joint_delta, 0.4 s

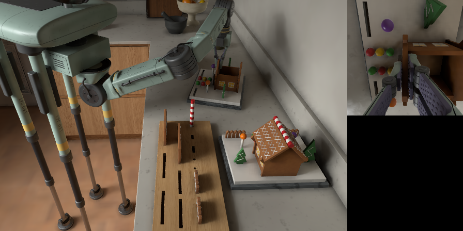R joints -14 112 -79 77 -70 105 -11, 535 463 126, 1 0 -100, 96 29 1, 8. Torso joints 619. Base. Camera 977 -648 682, -43 69 -59, 85 53 0

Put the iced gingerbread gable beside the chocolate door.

R500500500500500500500513 B500500500
